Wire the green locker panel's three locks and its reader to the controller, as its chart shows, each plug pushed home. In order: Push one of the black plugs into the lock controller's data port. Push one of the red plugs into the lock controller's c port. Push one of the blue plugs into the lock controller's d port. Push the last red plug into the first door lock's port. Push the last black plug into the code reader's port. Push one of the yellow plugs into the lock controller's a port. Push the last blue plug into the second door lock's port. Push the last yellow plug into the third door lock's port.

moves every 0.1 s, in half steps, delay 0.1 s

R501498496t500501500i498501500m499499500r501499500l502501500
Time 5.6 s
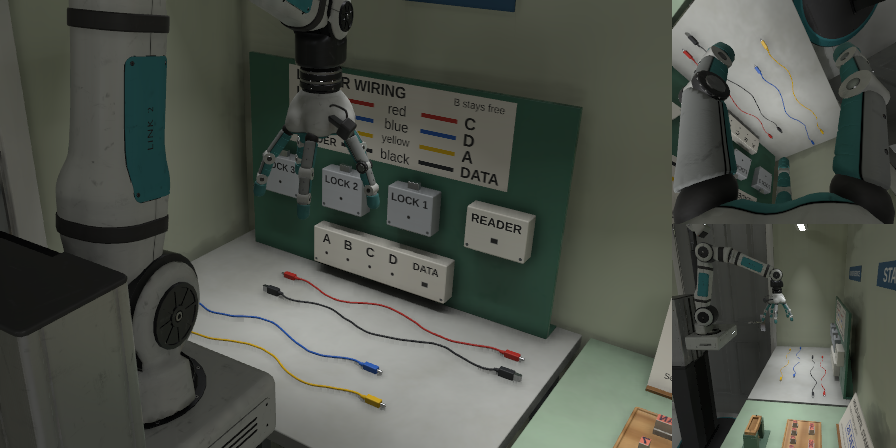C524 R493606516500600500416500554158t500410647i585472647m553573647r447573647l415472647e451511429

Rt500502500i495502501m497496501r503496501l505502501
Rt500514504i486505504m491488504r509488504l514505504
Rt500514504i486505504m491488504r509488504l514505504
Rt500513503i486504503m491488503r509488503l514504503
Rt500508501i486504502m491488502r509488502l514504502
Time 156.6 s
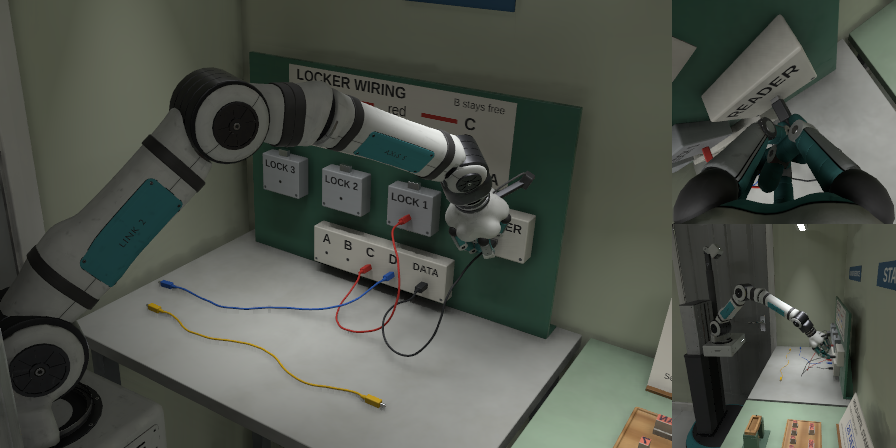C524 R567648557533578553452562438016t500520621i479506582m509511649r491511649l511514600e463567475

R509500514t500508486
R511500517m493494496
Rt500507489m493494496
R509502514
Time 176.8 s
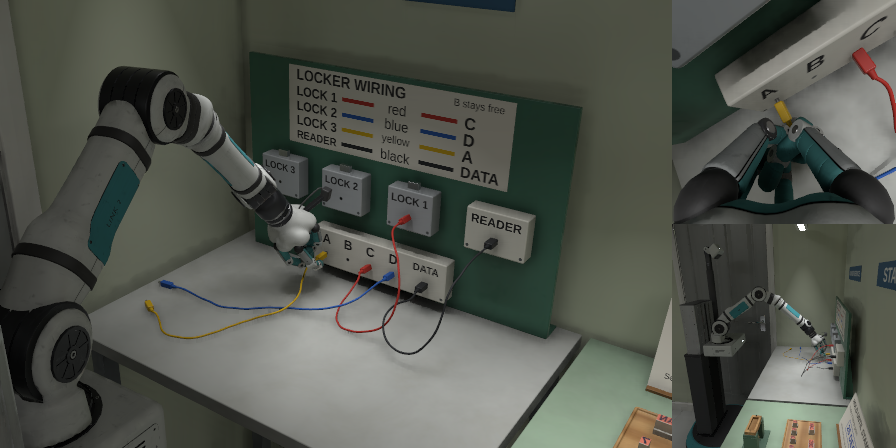C524 R490683613546578542463560429026t500520621i479506583m513517647r488517648l511514600e432574508

Rm496495500r504495500
Rm496495499r505494498
Rt500507487m496495500r505493497
Rt500508486r506492496
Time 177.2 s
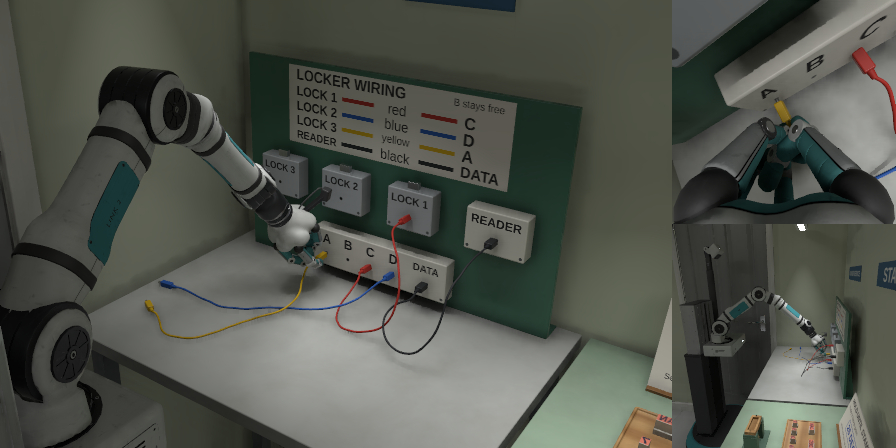C524 R490683612546578542463560429019t500520622i479506583m510513648r490513649l511514600e432574508

Rm495495498
Rt500507489m493494497
hold
Rr506496497
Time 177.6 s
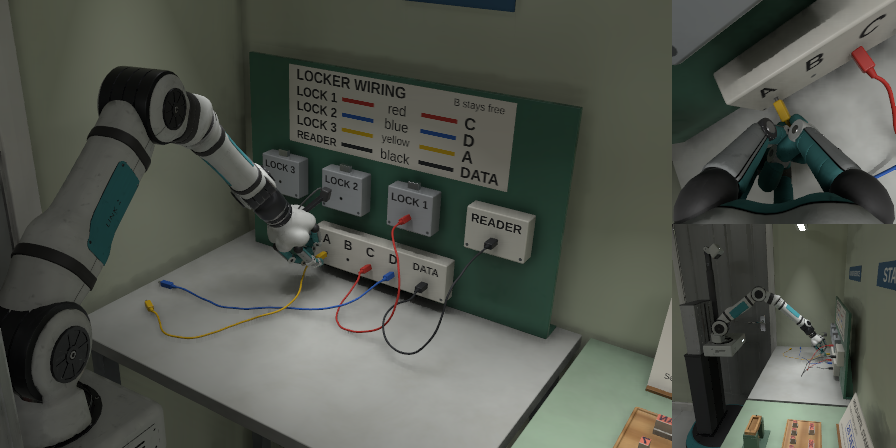C524 R490683612546578542463560429016t500520621i479506583m510511649r491510648l511514600e432573508

R504496501
R505494504
R509492505
R510494508
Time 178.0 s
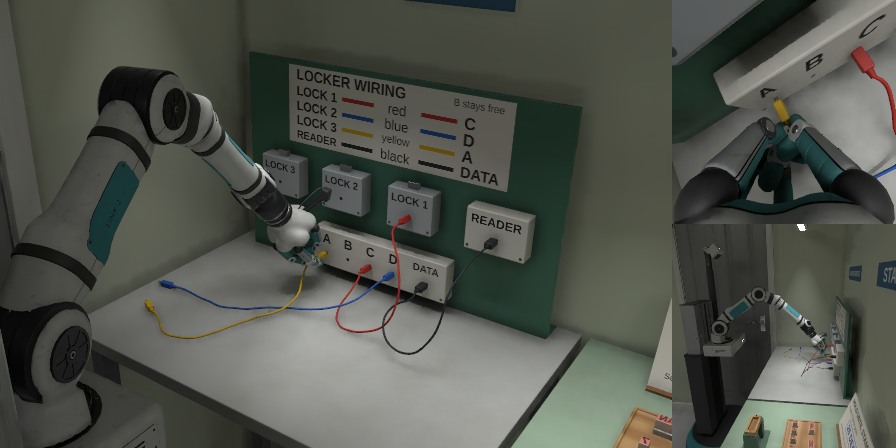C524 R490683612546578542463560429016t500520622i479506583m509511650r491510648l511514600e432574508

R511494511503500499500
R511494511t500507489
R511496511m494492496r506494496
hold
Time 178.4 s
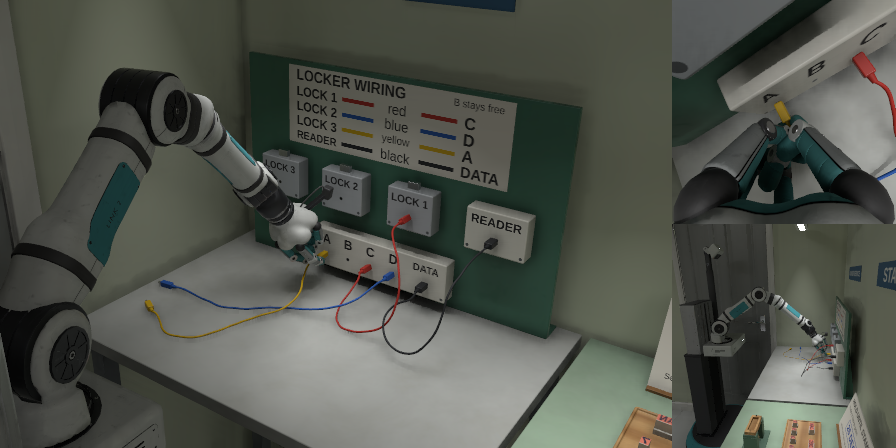C524 R491682614546578542463560429018t500520621i479506583m509513650r491511649l511514600e432575509

Rt500507487
Rt500507486
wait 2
R501496498
R495498490
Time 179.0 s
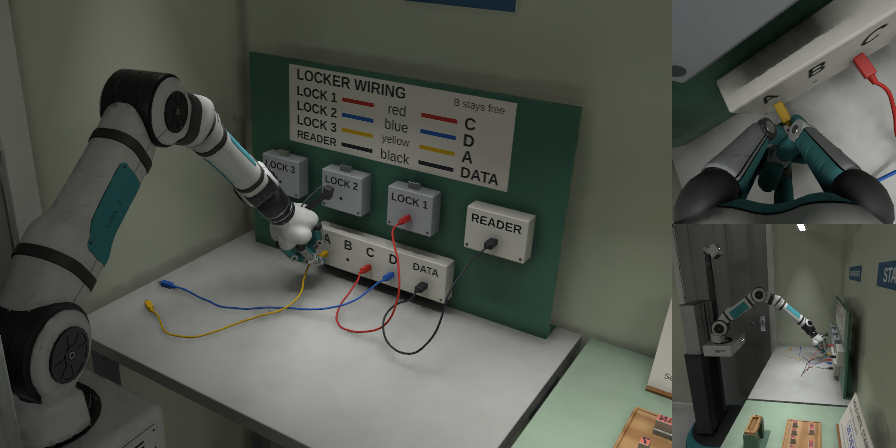C524 R491682614546578542463560429018t500520621i479506583m509513650r491511648l511514600e432575509

R495498490
Rm494496497r506498498
Rt500508486m494498498r506501499
Rt500508485m494499498
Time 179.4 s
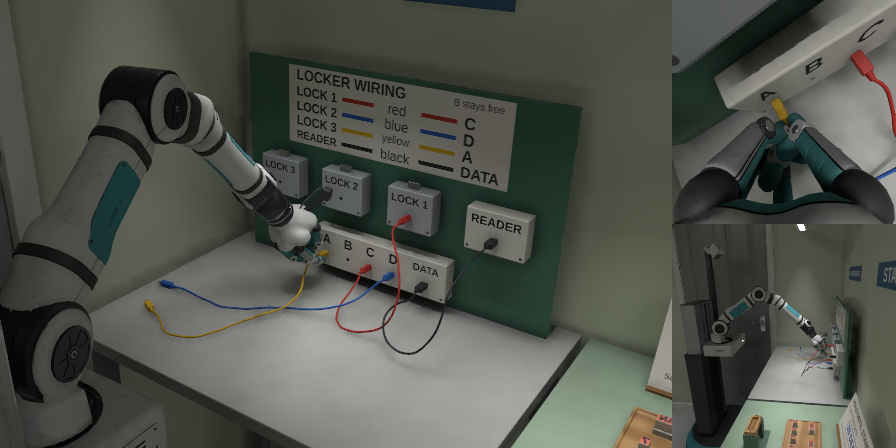C524 R490682613547578543463561430013t500519621i479506583m509508649r491507647l511514600e432573508

Rm504505501r496505501
Rt500507489
Rm504505501
Rm503505500r497505500
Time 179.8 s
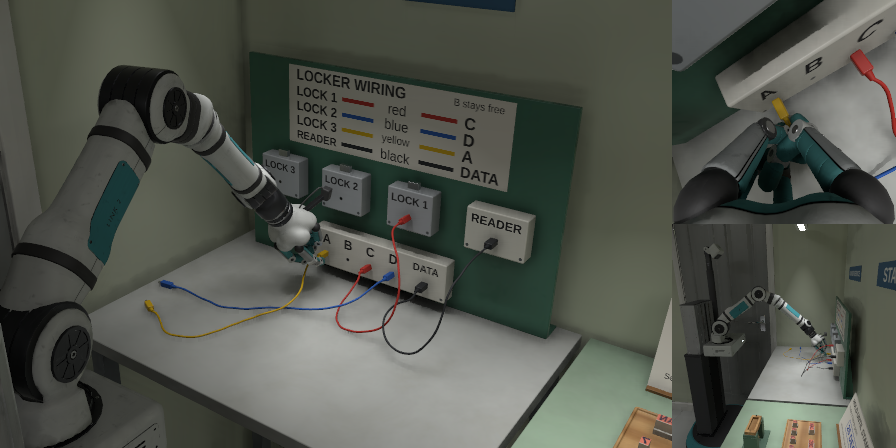C524 R490682612547577543463561430019t500520621i479506583m512512650r488510648l511514600e432573508

Rt500507488m502506500r498506500
Rt500507487m502506500r498507500
Rt500508486m502506500r498506500
Rm503506500r498506500
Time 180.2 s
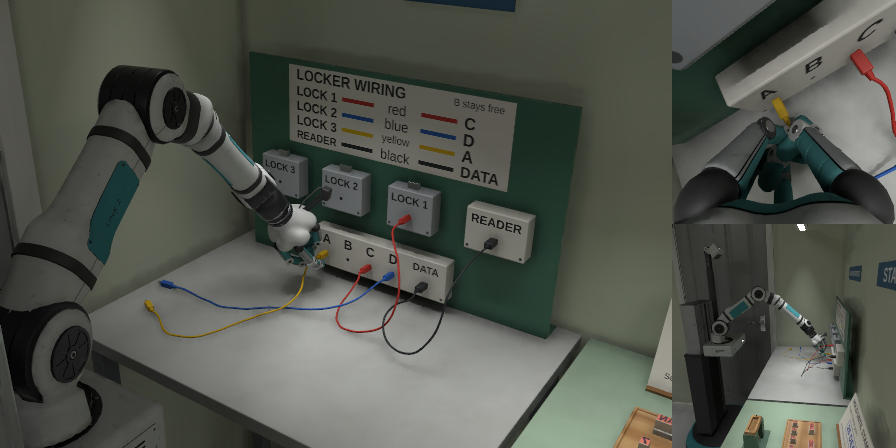C524 R490682612547577543463561430027t500520621i479506583m515518650r486517648l511514600e432573508

Rt500507489m503505500r499504499
Rm502503499
Rm500501498
Rm499499498
Rt500507487m498498498
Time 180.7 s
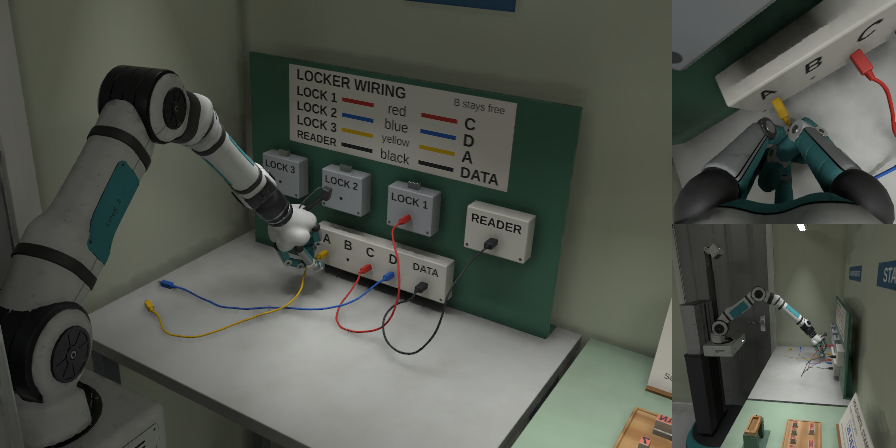C524 R490682612547577543463561430033t500520621i479506583m516522647r485521647l511514600e432573508

Rt500508486
hold
Rt500507489
R501496496
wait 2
R501498498t500507487
Rt500508486
R497488497
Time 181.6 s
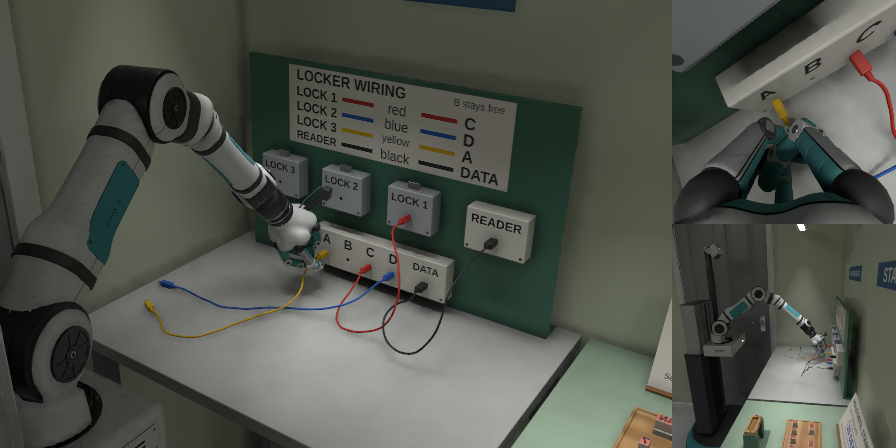C524 R490682612547577543463561430032t500520621i479506583m515521647r485521647l511514600e432573508

R490472492t500507489
R483456483
R476446469
R463442451
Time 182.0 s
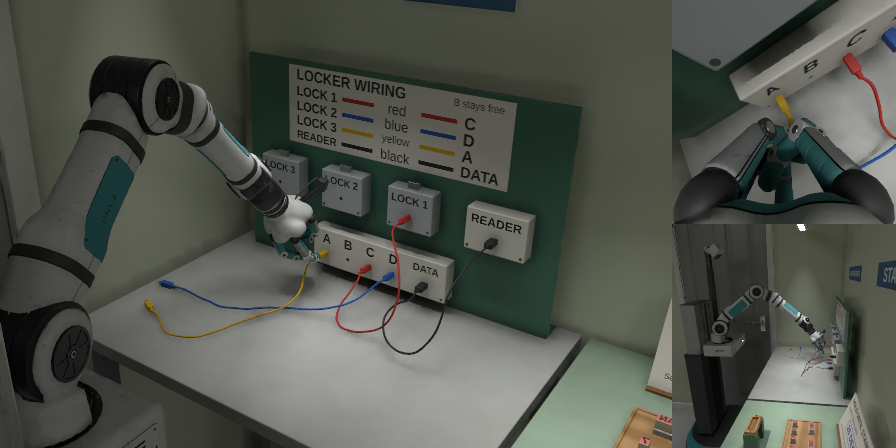C524 R487674609547577543464561430032t500520621i479506583m515521647r485521647l511514600e429566503

R449442437500498500500t500507487
R440452440501486498500t500508486
R436468456504468495500
R437488475506456496500t500507489
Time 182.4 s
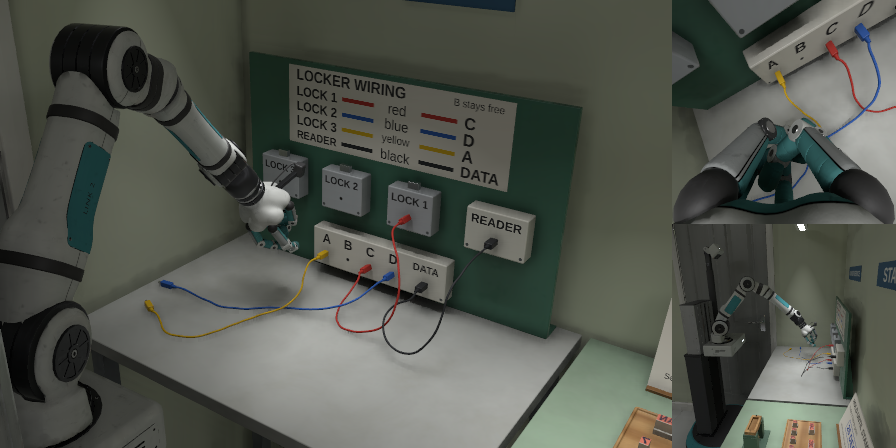C524 R474663598543575550474563427032t500520621i479506583m515521647r485521647l511514600e422554489

R442504490504452500500
R452510496503458503500
R467508498506468502500
R474504496506474502500t500507487
